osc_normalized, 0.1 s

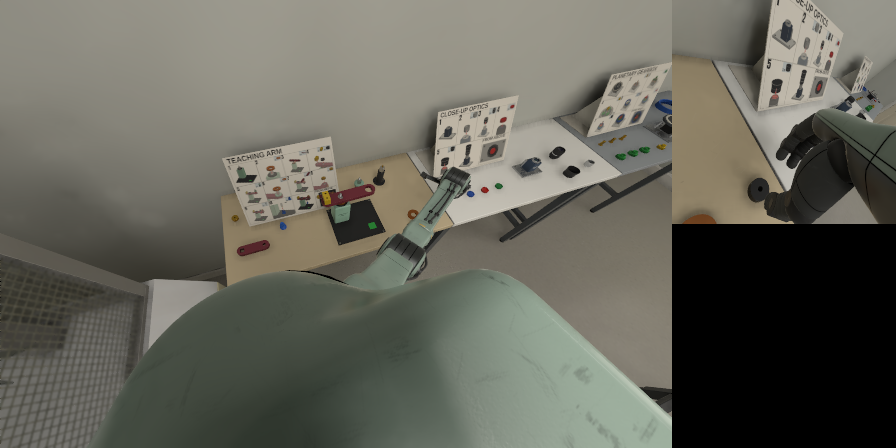R 313 -728 90, 0 0 -100, 23 -97 0, 46, tips 19 24 149, 31 89 150, 8 88 150, -13 49 80. Base. Head -34 60. Camera 85 -37 863, 41 -28 -87, -56 -83 0

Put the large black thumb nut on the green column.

[-0.001, 0.000, -0.058, 0.000, 0.000, 0.000, 0.21, 0.000, 0.000, 0.000, 0.000, 0.000, 0.000, 0.000, 0.000, 0.000, 0.000, 0.000, 0.000, 0.000, 0.000, 0.000, 0.000, 0.000]
